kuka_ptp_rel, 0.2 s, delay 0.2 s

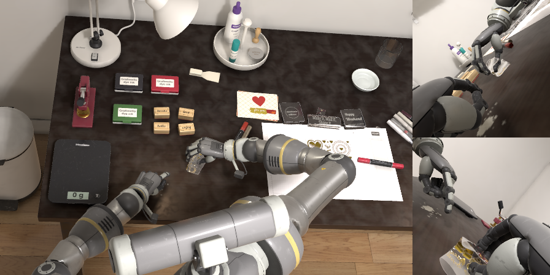R joints 2 77 -14 92 5 31 59, 548 -403 774, 41 36 -84, 72 44 54, 7, tips 13 32 103, 18 52 105, 4 52 105, -10 48 102, -23 49 92. L joints 87 4 -100 82 40 -19 29, 555 -255 769, 9 -36 -93, -27 89 -37, 0, tips 27 -65 80, 24 -92 102, 5 -33 54, -8 -32 50, -18 -32 46. Torso joints 169. Camera -20 426 2360, 31 -48 -82, -72 -68 12

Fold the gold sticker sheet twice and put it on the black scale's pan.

R: PTP_REL {A1 0.20, A2 -0.10, A3 -0.25, A4 -0.15, A5 -0.14, A6 0.06, A7 0.08}
R: GRIP(10.8)
L: PTP_REL {A1 -6.74, A2 -3.84, A3 2.36, A4 1.67, A5 -14.16, A6 -10.23, A7 6.49}
